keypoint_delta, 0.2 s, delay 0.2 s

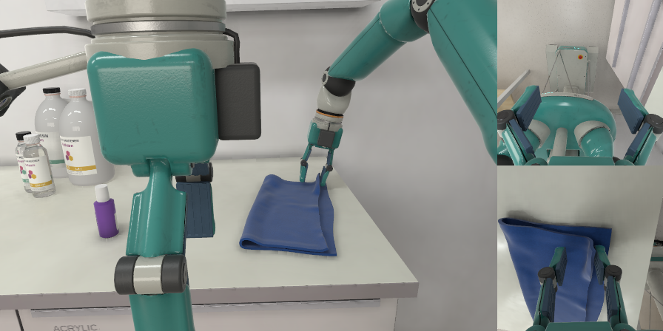R 147 299 793, -21 98 3, 97 21 -10, 36. L -42 133 181, 0 100 0, -1 0 100, 96. Camera 1232, -1 32 95, 100 3 0

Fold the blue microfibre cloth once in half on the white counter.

R499433491461492503539509495 L500500500
